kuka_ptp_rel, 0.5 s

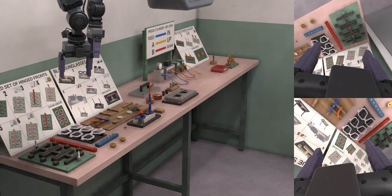R joints 83 13 -101 90 -71 -7 -68, 459 10 355, 4 11 -99, -82 57 3, 94. L joints 10 101 -44 141 -51 -21 -84, 249 383 366, 14 -3 -99, 53 84 5, 94. Torso joints 711. Base. Camera -836 1621 776, 50 -81 -30, -85 -52 -1

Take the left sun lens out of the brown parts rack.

R: PTP_REL {A1 -11.05, A2 2.20, A3 9.16, A4 -9.83, A5 0.43, A6 -8.26, A7 9.26}
L: PTP_REL {A1 0.08, A2 0.15, A3 0.07, A4 0.15, A5 -0.07, A6 0.13, A7 0.15}
SET_torso({t1 -1.2})
